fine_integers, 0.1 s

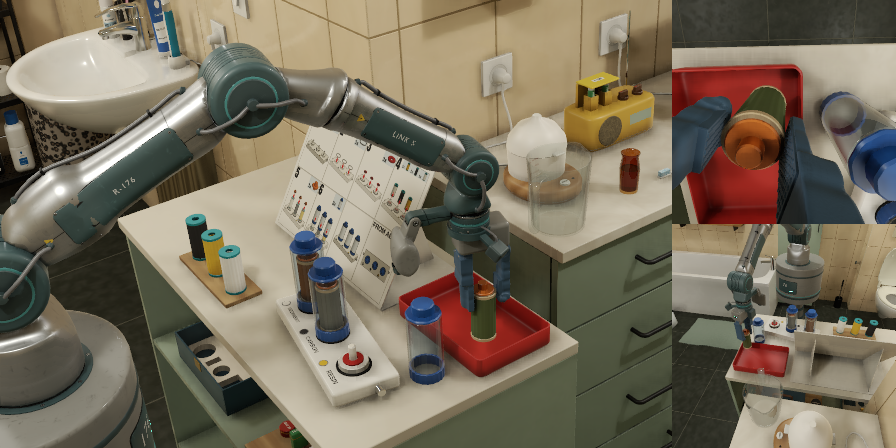R 710 126 909, -1 0 -100, -100 -8 1, 41. Base. Camera 394 -1164 1838, 7 86 -50, 98 -14 -10
70985,12557,90889,23120,-21236,-96,4075,0,0,0

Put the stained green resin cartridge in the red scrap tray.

70889,12553,90934,23136,-21252,-28,148,3,0,-1
